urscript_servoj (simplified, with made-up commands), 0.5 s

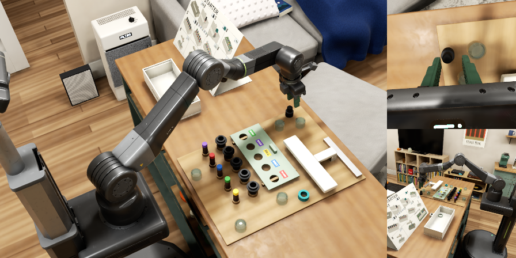R joints -15 71 32 -2 69 16, 817 125 99, 14 0 -99, -1 -100 -1, 36. Torso joints 506. Base. Camera 7 -916 1432, 23 62 -75, 90 -43 -8
servoj([-0.2576, 1.2447, 0.5595, -0.0357, 1.1965, 0.2824])
rq_move(172)
set_torso([0.506])
set_base([0.000, 0.000, 0.0000])

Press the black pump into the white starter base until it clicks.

servoj([-0.2738, 1.2596, 0.5752, -0.0495, 1.1764, 0.3118])
set_base([0.000, 0.000, 0.0002])
